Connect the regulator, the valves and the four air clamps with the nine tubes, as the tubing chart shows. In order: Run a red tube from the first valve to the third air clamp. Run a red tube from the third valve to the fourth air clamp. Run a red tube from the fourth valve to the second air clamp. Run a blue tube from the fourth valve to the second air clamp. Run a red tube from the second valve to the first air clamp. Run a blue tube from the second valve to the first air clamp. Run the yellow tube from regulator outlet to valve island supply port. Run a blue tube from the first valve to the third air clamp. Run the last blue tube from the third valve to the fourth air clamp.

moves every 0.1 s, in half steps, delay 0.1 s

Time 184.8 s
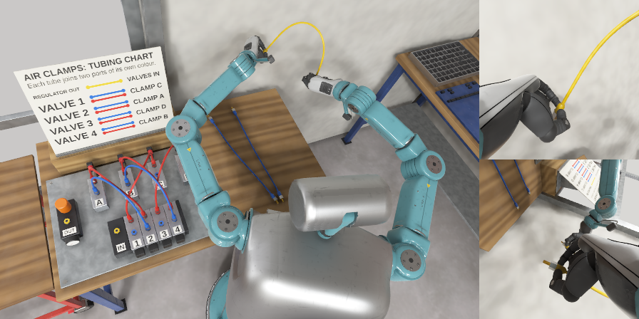C559 R595701460506541591400500507002t517535606i518557607m507546562e667696370 L551703487564564543532529410002t518466606i518443608m506455562e486701389

Rm500499501 Lm500500501 B487505516
B477509528
R494496495 B468512539
B460514549
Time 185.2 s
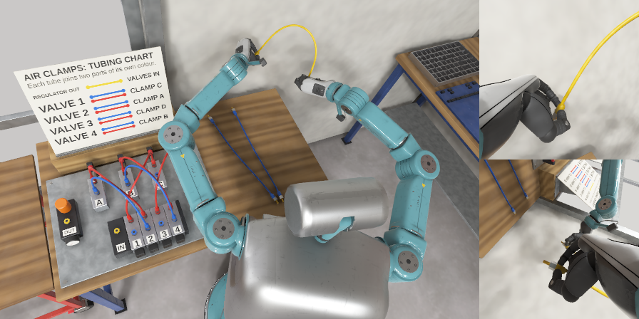C559 R577701453499541591400500499001t517535606i519557607m507545562e656696368 L531703476560564548539529413002t518466606i519443607m506455563e473701373

B453516558
B447518565
B442520570
B439521573
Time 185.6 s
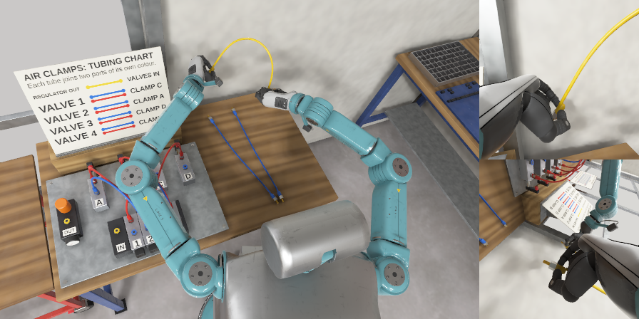C559 R540701433484541590402500482001t517535606i519557607m507545562e628696361 L491703448551564557553529420002t518466606i519443607m506455563e448701330

B438521575
B438520576
B440519574
B444519569
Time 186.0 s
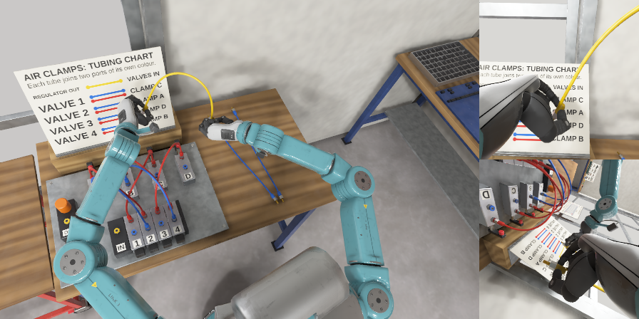C559 R495701394464541584408500460001t517535606i519557607m507545562e598696345 L444703398537564568570529435002t518466606i519443607m506455563e430701273

B448518563
B454516556
B462513548
Lt501490495i502510494 B471511537
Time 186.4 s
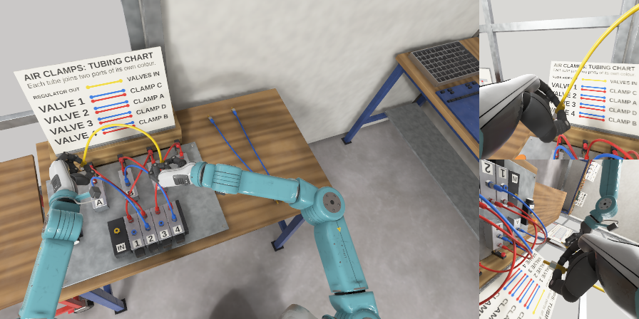C559 R464701352447540575418500442001t517535606i519557607m507545562e578696329 L414702346522564574582529450002t518466607i519443607m506455563e425701228

B479508526
Lt500492496i501508495 B489505514
hold
hold
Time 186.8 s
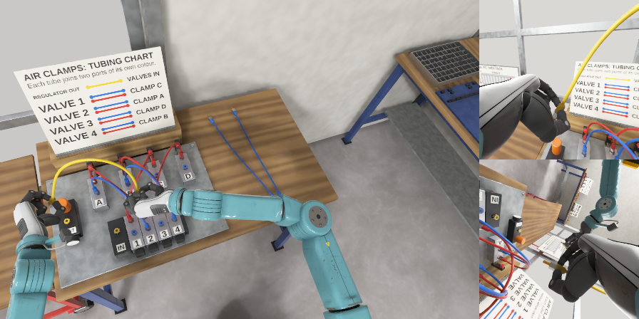C559 R458700341444540572421500438001t517535606i519557607m507545562e572696323 L408702332518564575584529455002t518466606i519443607m506455563e425701215

hold
hold
hold
hold
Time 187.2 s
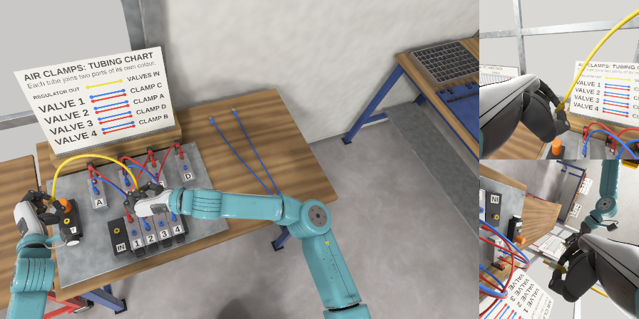C559 R458701342444540572421500438001t517535606i519557607m507545562e572696324 L408703333518564575584529454002t518466606i519443607m506455563e425701216

hold
R478534486 L486536502505490489500
R455570474 L469570504512482477500
R441590470500502500500t501509495i502491495 L461590507515478472500t501491496i502509495
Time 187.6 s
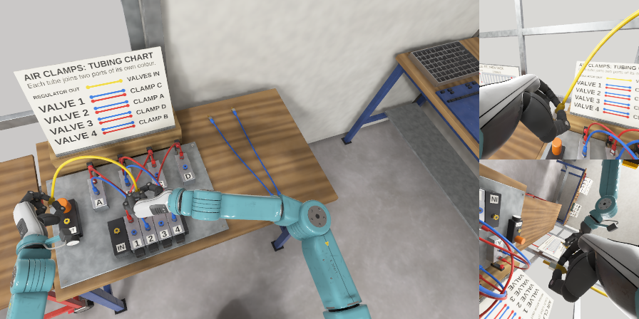C559 R455705340444541572421500438001t517535606i519557607m507545562e569700323 L406707333518561577587526459002t518466606i519443607m506455563e425706216

R443586471t501508496i502492496 L461588505516478472500t501492496
R447584468t501509495i502491495e451546477 L466586505516478474500
R448586469500502500500t501508496i501492496e451546473 L466586505516478474500
R450588474e453550469 L469588509515480476500
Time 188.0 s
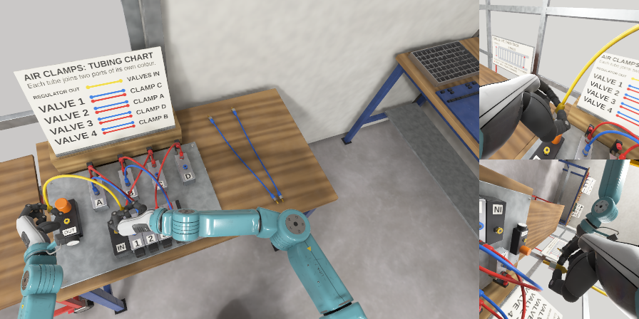C559 R443724334444541573421500439001t517535606i520557607m507545562e558710318 L398725335516549586596511476002t518466606i519443607m506455563e426718217

R455590483t501509495i501491495e457552466 L474590511513482480500
R467588499e468550470 L486590518506488488500t500491496
R477586513t501511494i502489494e477546475 L499588524
R484582519t501511495i502490495e481538477 L504580527t500492496
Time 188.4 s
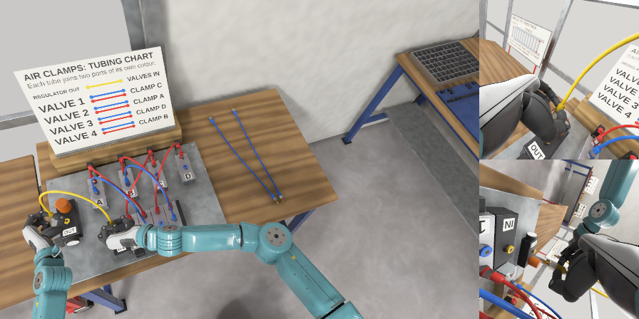C559 R434745333445541573420500440001t517535606i519557607m507545562e551721311 L393746338513541590599500486002t518466606i519443607m506455563e431728222

R486572518t501508496i502492496e482530477 L504572522
R493542510e489518486 L503544513
Re496506494
R502500501
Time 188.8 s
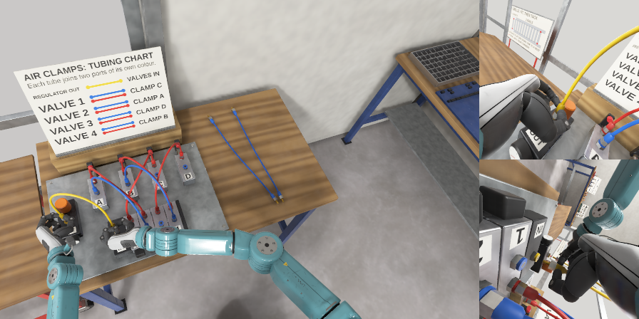C559 R432755335445541573420500440001t518535606i520557607m507545562e548725308 L394756342513541590599500486002t518466606i519443607m506455563e435733226

hold
hold
hold
hold
